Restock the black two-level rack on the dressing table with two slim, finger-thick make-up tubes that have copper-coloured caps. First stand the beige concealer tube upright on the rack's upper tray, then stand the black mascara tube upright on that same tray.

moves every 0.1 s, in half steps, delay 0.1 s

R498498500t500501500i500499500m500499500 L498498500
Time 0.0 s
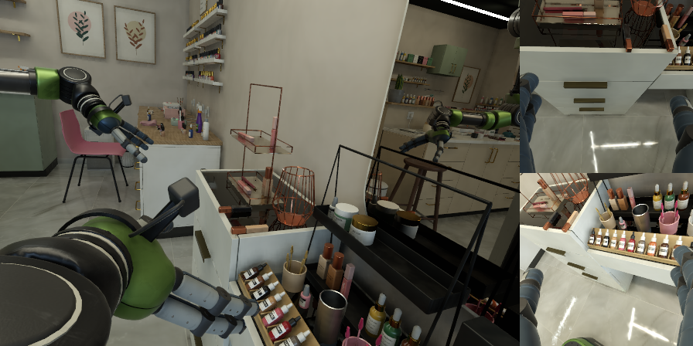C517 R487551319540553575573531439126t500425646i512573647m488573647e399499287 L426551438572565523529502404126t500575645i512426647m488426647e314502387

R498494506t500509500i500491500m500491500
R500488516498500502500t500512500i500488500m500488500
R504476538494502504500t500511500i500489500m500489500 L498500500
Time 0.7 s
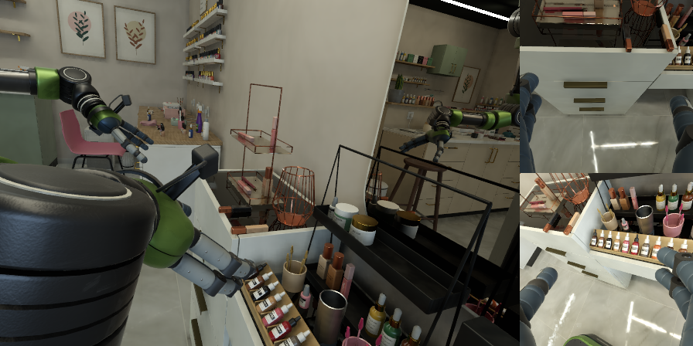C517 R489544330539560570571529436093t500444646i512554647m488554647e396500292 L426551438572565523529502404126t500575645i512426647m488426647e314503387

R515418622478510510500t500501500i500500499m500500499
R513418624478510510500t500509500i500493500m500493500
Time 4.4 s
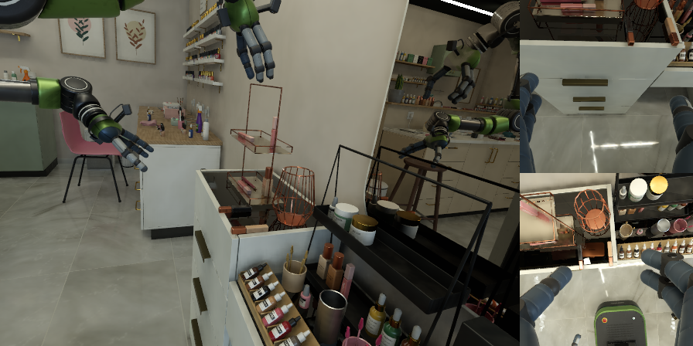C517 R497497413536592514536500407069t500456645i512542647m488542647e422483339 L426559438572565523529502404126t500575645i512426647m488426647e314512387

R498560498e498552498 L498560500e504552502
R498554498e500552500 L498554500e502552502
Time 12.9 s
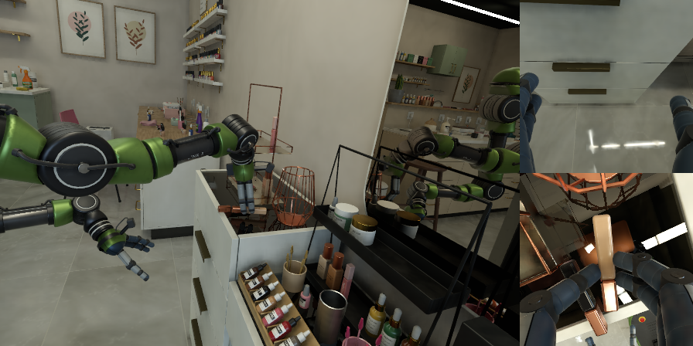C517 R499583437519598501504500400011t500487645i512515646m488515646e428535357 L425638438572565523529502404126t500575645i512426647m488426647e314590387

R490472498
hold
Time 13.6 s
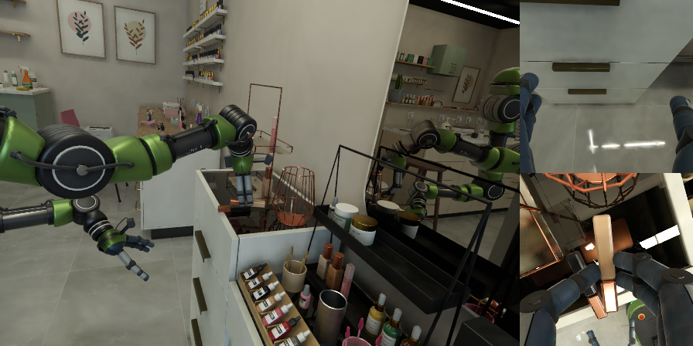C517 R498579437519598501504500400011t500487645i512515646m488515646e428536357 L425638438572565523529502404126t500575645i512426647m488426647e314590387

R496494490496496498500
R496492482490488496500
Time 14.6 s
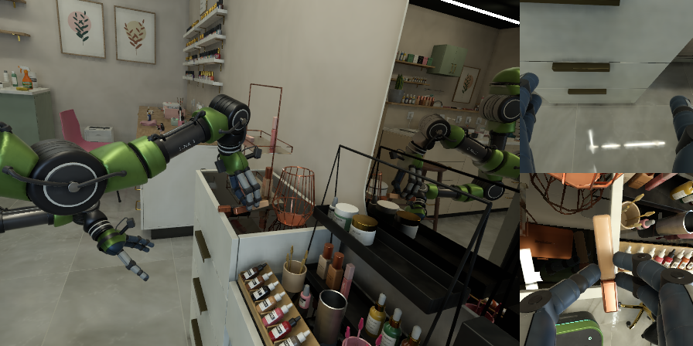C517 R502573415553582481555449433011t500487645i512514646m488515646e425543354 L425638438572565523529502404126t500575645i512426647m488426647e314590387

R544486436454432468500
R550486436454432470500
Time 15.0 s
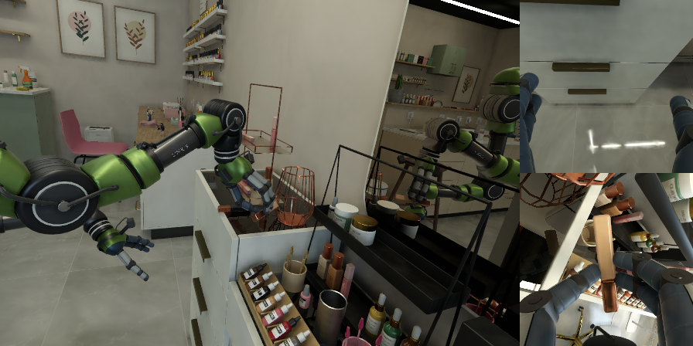C517 R511571405572568486563428471011t500487645i512514646m488515646e424549350 L425638438572565523529502404126t500575645i512426647m488426647e314590387

R556480438454430474500
R556480438452430476500
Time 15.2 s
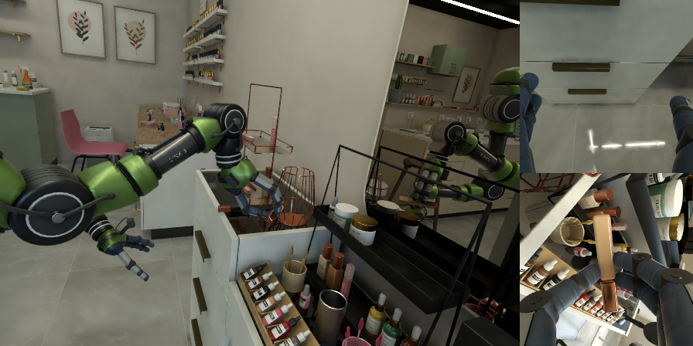C517 R517569399581559496559419500011t500487645i512514646m488515646e424552348 L425638438572565523529502404126t500575645i512426647m488426647e314590387

R556478436452432478500
R554476436450432480500
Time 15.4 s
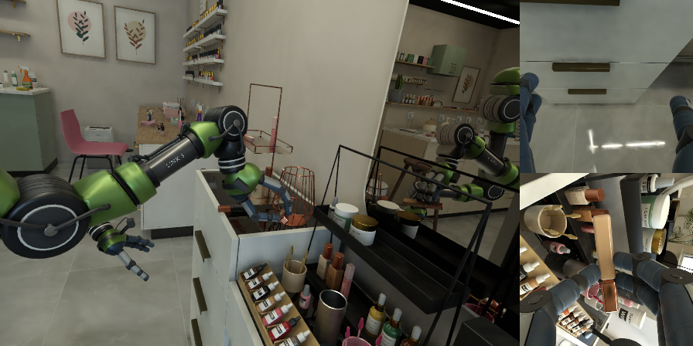C517 R521567395584555502554418519011t500487645i512514646m488515646e424555344 L425638438572565523529502404126t500575645i512426647m488426647e314590387

R551474434450432480500
R549472434448432482500
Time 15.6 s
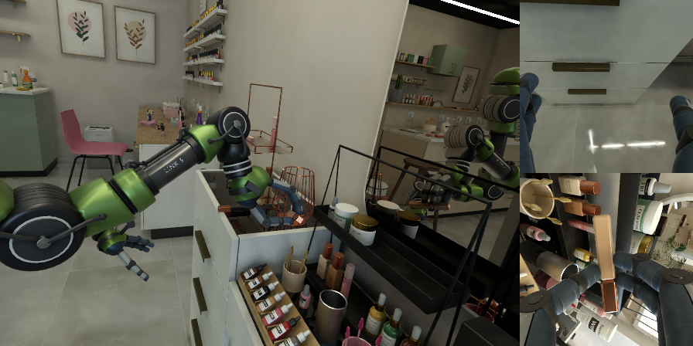C517 R526565389585551512543419541011t500487645i512514646m488515646e425558340 L425638438572565523529502404126t500575645i512426647m488426647e314590387

R547472432446434482500
R545470432446434482500
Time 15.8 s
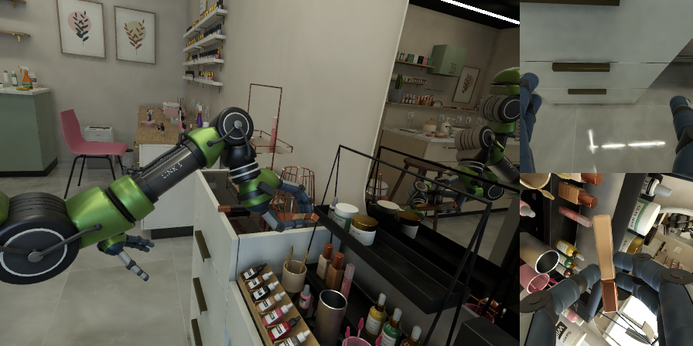C517 R532562382584549524524428565011t500487645i512514646m488515646e425559337 L425638438572565523529502404126t500575645i512426647m488426647e314590387

R543470432444434484500
R541468434444436484500
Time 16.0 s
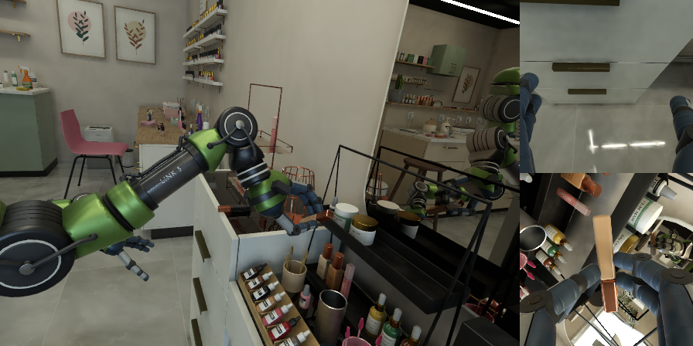C517 R534560378581550530511436576011t500487645i512514646m488515646e427561333 L425638438572565523529502404126t500575645i512426647m488426647e314590387

R539468434442436484500t500511496i500489496m500490496
R540468436442436484500
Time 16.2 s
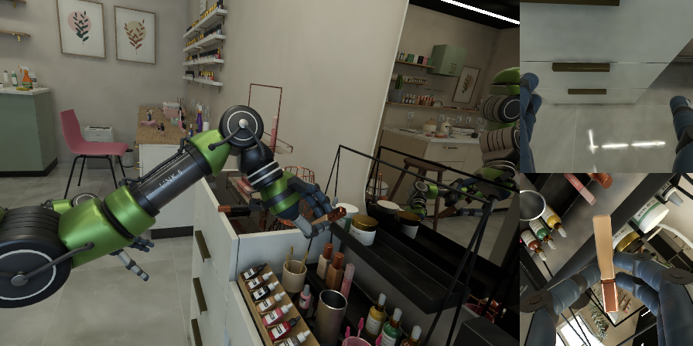C517 R538557373577552537492450586011t500486645i512514646m488515646e428561330 L425638438572565523529502404126t500575645i512426647m488426647e314590387

R540468436442436484500
R538468436444438484500
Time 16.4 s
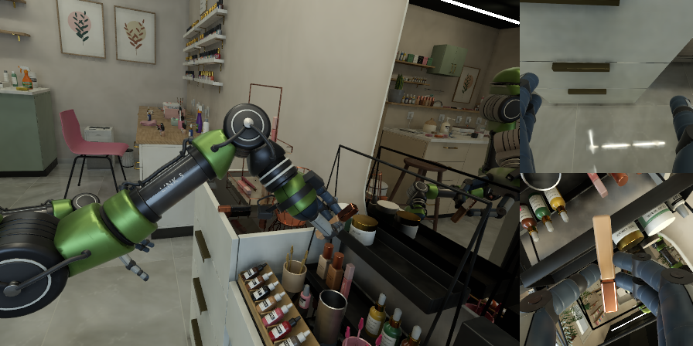C517 R543554366570557543468471590011t500486645i512514646m488514646e430561326 L425638438572565523529502404126t500575645i512426647m488426647e314590387

R534472440450444484500
R530474446456450486500
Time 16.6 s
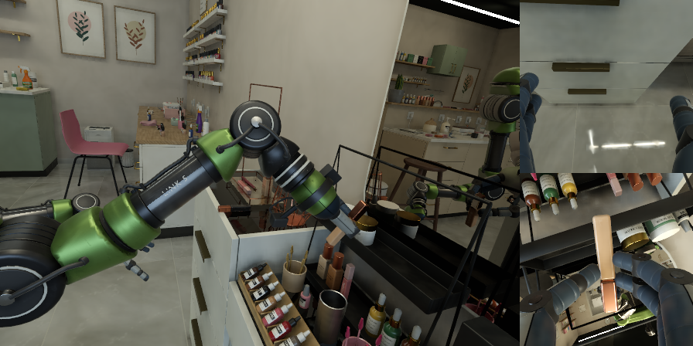C517 R545553362566560545455483588011t500486645i512514646m488514646e432560323 L426638438572565523529502404126t500575645i512426647m488426647e314590387

R524480460468462488500
R516486472478476492500
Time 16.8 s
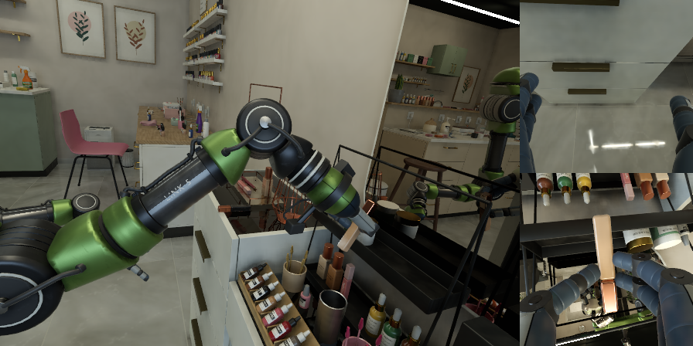C517 R547551358562563547443495582011t500486645i512514646m488514646e434560320 L426638438572565523529502404126t500575645i512426647m488426647e314590387

R506492486490488494500
hold
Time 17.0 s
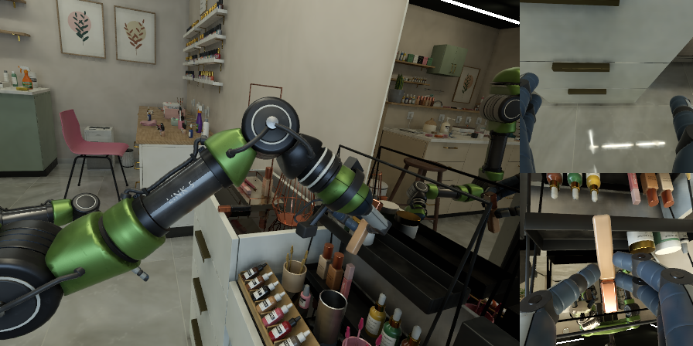C517 R548550356561564547439499579011t500486645i512514646m488514646e435559319 L426638438572565523529502404126t500575645i512426647m488426647e314590387

hold
hold
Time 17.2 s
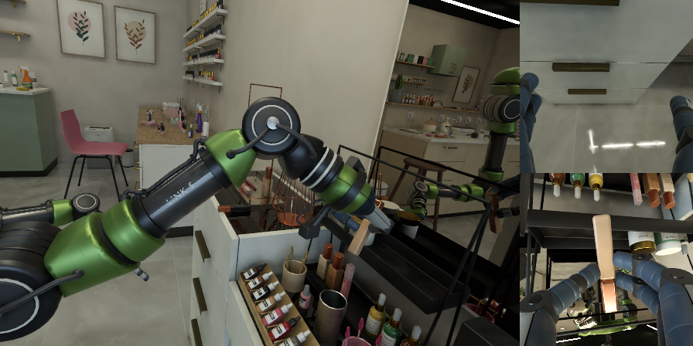C517 R548550356561564547439500579011t500486645i512514646m488514646e435560319 L425638438572565523529502404126t500575645i512426647m488426647e314590387

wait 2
R498498502
hold
R496498502
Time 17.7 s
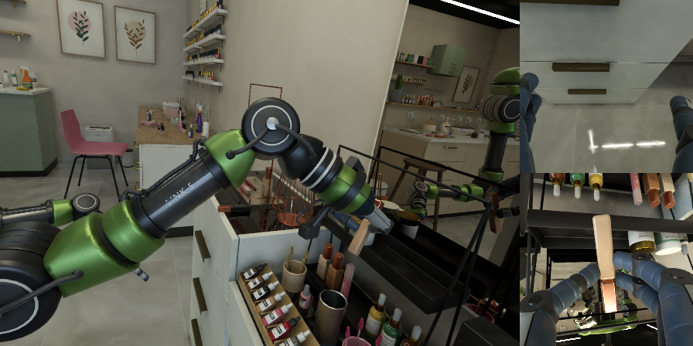C517 R548550356561564547439500579011t500486645i512514646m488514646e435560319 L426638438572565523529502404126t500575645i512426647m488426647e314590387

hold
hold
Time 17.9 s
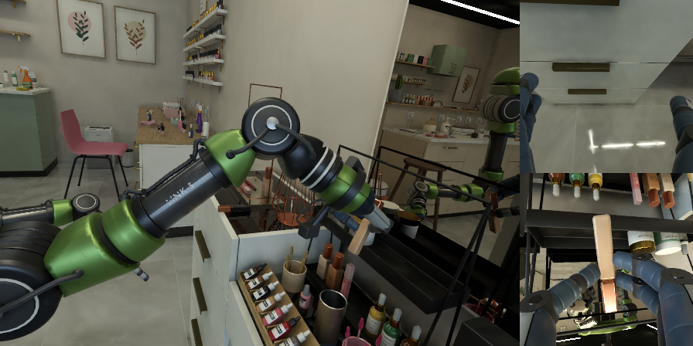C517 R548550356561564547439500579011t500486645i512514646m488514646e434560319 L426638438572565523529502404126t500575645i512426647m488426647e314590387

hold
R508500506
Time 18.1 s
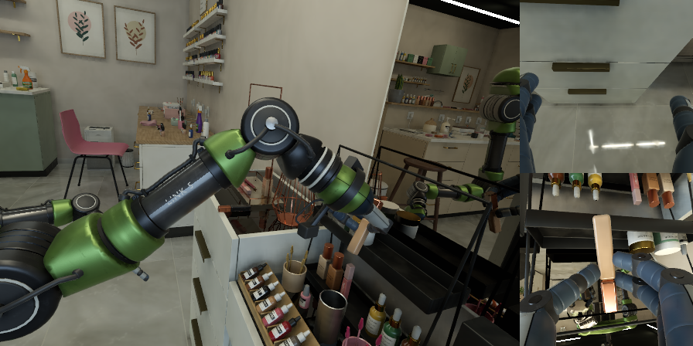C517 R548550356561564547439500579011t500486645i512514646m488514646e434560319 L425638438572565523529502404126t500575645i512426647m488426647e314590387

R518500514502500496500
R536502526510500488500
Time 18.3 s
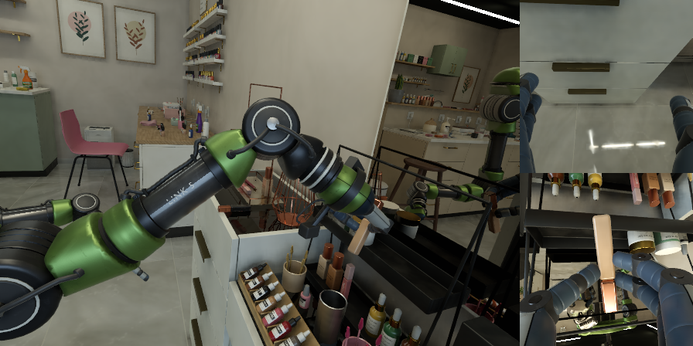C517 R550550357561563547439500579011t500486645i512514646m488514646e435559320 L425638438572565523529502404126t500575645i512426647m488426647e314590387

R548506536518502478500
R556510542526502468500
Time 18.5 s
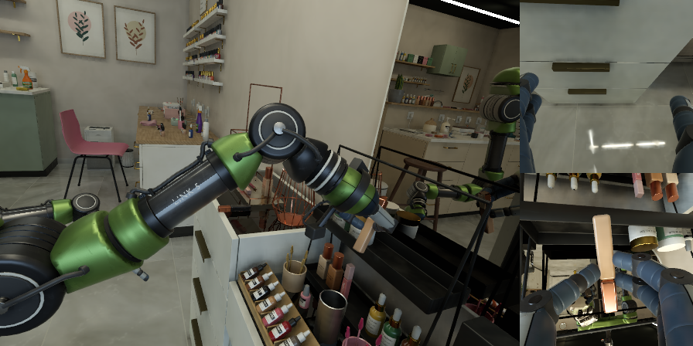C517 R554551360565558550439500579011t500486645i512514646m488514646e435558320 L425638438572565523529502404126t500575645i512426647m488426647e314590387

R556512542530504462500
R556518542532504458500
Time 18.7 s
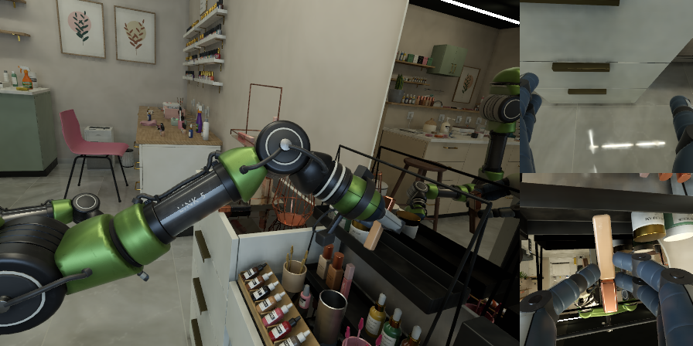C517 R560552364571546553440499580011t500486645i512514646m488514646e435559320 L426638438572565523529502404126t500575645i512426647m488426647e314590387

R554528542530504458500
R544544538524502468500
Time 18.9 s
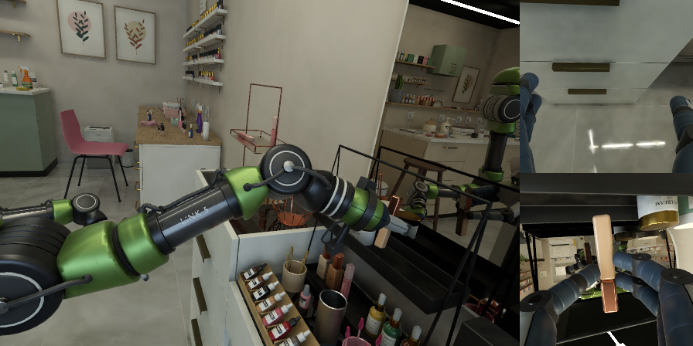C517 R566554369578529556441500581011t500486645i512514646m488514646e434559321 L425638438572565523529502404126t500575645i512426647m488426647e314590387

R532556530516500478500
R516554516510500488500
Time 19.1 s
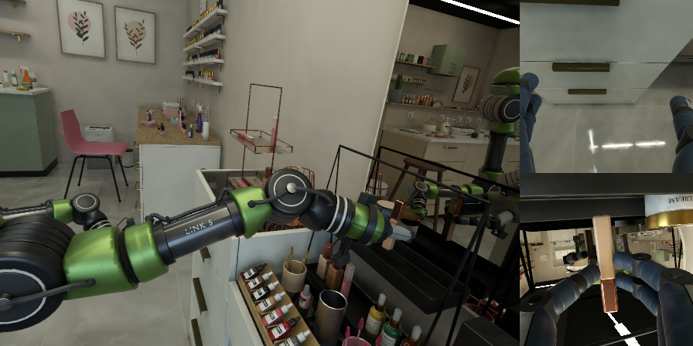C517 R569558371579523557441499581011t500486645i512514646m488514646e435558322 L426638438572565523529502404126t500575645i512426647m488426647e314590387

R504542506
R498526500
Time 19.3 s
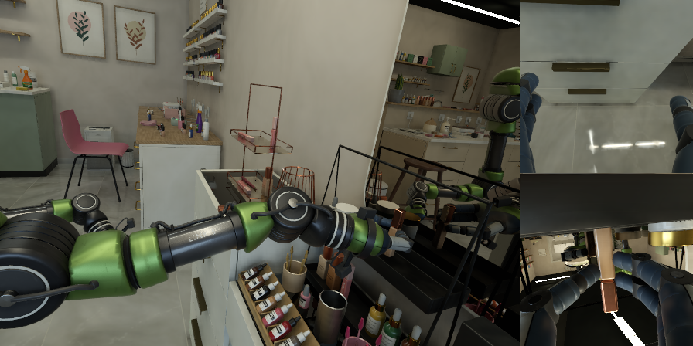C517 R570563372579520558441499581011t500486645i512514646m488514646e435558322 L426638438572565523529502404126t500575645i512426647m488426647e314590387

R498514500
R498506500
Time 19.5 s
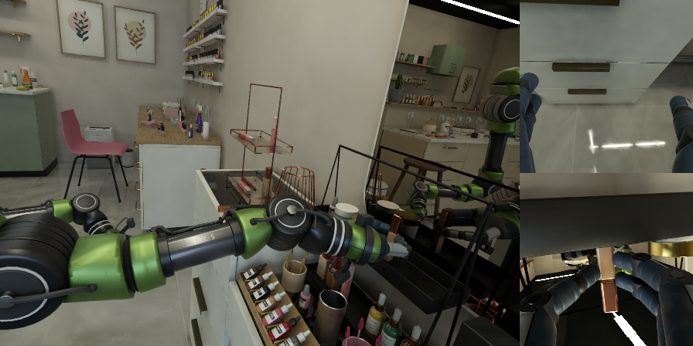C517 R570564372579520558441499581011t500486645i512514646m488514646e435558322 L425638438572565523529502404126t500575645i512426647m488426647e314590386

hold
hold
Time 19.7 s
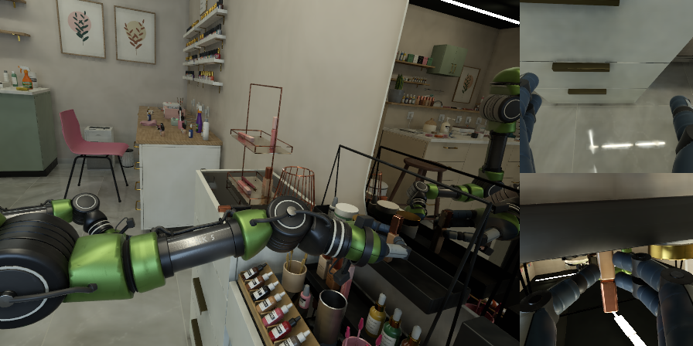C517 R570564372579519558441499581011t500486645i512514646m488514646e435558322 L425638438572565523529502404126t500575645i512426647m488426647e314590387

Rt500508497i500492497m500493497
Rt500503499i500497499m500497499
Rt500499500i500501500m500501500
Rt500498500i500502500m500502500
Rt500497500i500503500m500503500
